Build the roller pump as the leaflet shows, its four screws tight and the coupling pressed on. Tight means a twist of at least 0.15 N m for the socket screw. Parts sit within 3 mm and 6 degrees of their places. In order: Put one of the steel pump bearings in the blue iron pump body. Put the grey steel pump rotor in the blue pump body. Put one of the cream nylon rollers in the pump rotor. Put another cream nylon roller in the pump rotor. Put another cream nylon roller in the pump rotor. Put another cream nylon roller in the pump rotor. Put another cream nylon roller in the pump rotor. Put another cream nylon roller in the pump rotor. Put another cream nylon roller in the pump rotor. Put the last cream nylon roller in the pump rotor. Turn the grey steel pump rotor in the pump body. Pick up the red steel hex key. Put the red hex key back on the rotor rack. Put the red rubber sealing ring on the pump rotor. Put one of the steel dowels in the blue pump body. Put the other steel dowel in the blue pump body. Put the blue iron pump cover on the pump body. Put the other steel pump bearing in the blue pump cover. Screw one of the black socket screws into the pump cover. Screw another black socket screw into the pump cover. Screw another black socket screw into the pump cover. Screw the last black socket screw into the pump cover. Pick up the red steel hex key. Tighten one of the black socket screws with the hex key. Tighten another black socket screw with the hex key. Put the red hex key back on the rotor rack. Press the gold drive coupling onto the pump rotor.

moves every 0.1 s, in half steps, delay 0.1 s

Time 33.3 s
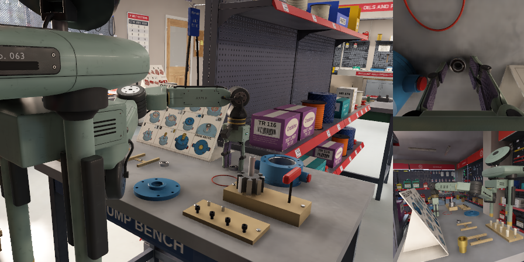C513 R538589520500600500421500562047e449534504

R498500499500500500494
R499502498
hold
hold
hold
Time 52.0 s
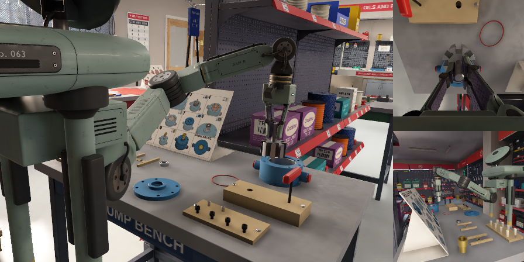C513 R565550487500600500421500561014e480521492

R536494548
R535494545
R531494538e533500480
R525492530
R515490519
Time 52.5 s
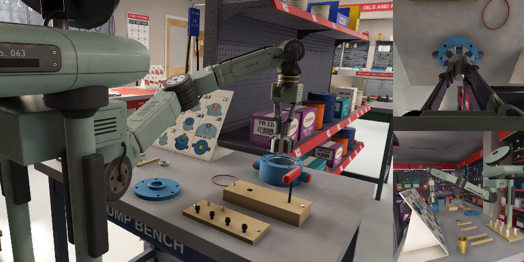C513 R573550499500600500421500561014e490523487

R508490509
R503492503
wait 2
R498490499
R498492499
R499498498
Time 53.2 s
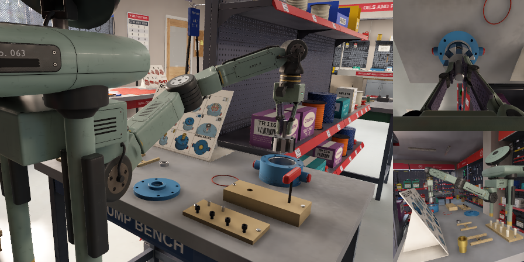C513 R575550500500600500421500561014e492523486

R501508498502500501500
R502514499502498501500
R502518499502498501500
R501520498502498501500
R499522498e492508506
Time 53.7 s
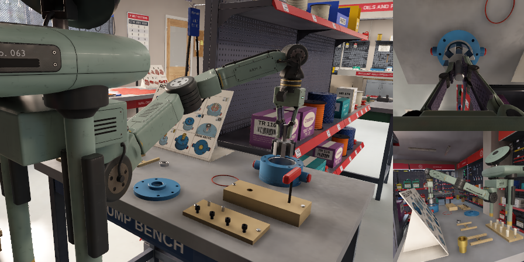C513 R575555500500600502420499561014e491526488

R498520499
R498516499
R498514499
R499516498
R499514498
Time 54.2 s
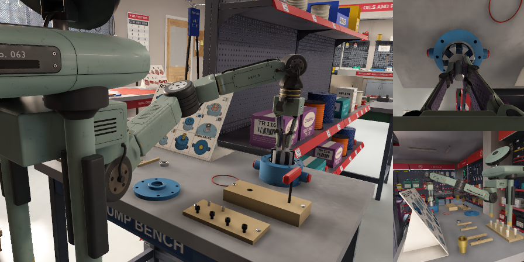C513 R575562500500600502420498560014e489529491

R498510499
R496502499
hold
hold
hold
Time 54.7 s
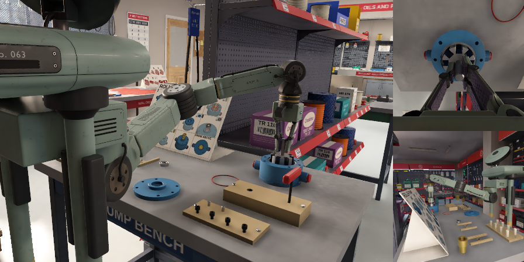C513 R575566500500600502420498560014e489530492

hold
hold
R499490498
Re497492497
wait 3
R498496499
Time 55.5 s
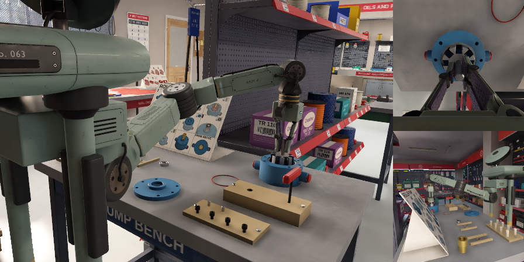C513 R575565499500600502420499560014e488529491

R498500499
R500502500
R502502501
R502504499
R501504498
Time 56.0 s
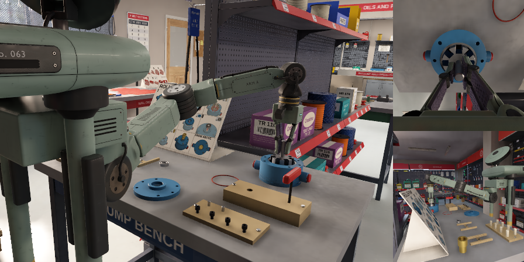C513 R575568500500600502420498560014e489531492

R498504499
R498504499
R501504498
R500502500
hold
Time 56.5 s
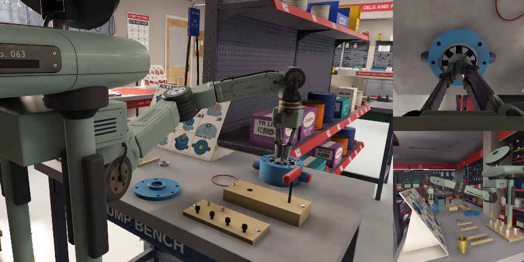C513 R575571500499600502420498560014e488532493

hold
hold
R499498498502500499514
R499498498502500499512
R500500500500500500500
hold
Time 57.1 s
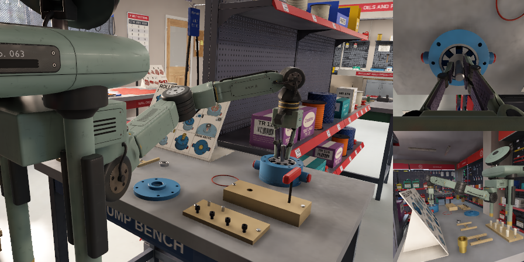C513 R575570499500600503420498560027e488532493

hold
hold
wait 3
R500502500
hold
hold
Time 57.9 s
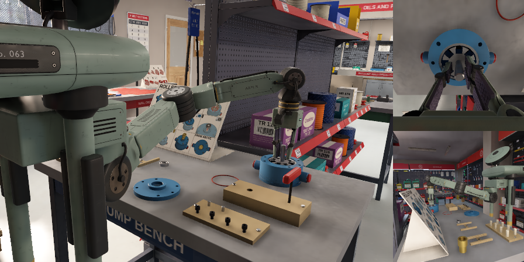C513 R575571500500600503420498560027e488533493

hold
R500490500
R498478499
R496460499e502474486
R492442500
R479420502498502499500
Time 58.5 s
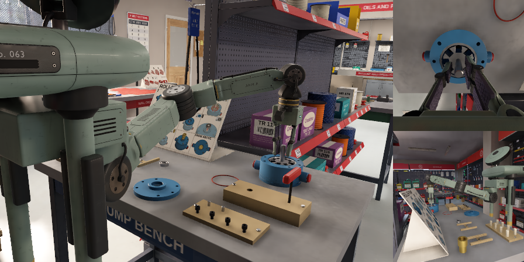C513 R575565500500600503420498560027e488528491

R461412505496502499500
R432438512e444470515
R409474513498502499500
R398498514e398494537
R394508513
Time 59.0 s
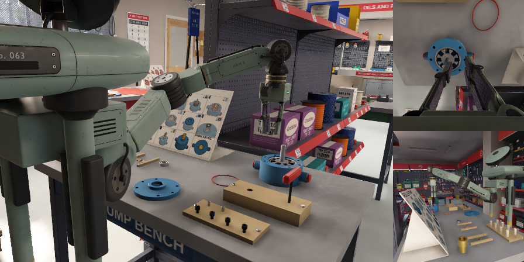C513 R558550502501600501421500562027e471522496

R393512511
R388514511e393510519
R386512513
R388510511
R391510510e400514500
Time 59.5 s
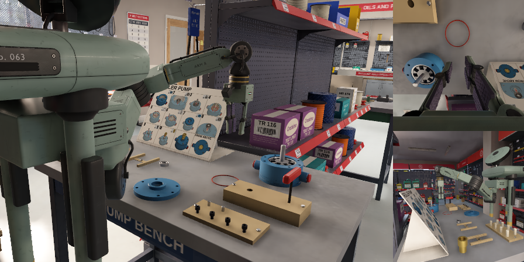C513 R529553505502600501421500562027e442526500

R393510511
R391510510e400514486
R387512509e393496467
R391512510e397496462
R390512512e403508461
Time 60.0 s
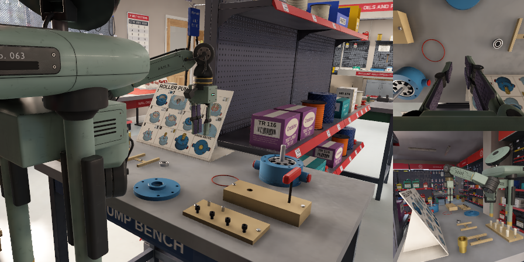C513 R500555508501600501421500562027e414527494

R392510512e406498450
R390510512e408500442
R391510510e415498436
R391512510e420502431
R393512511e428508433
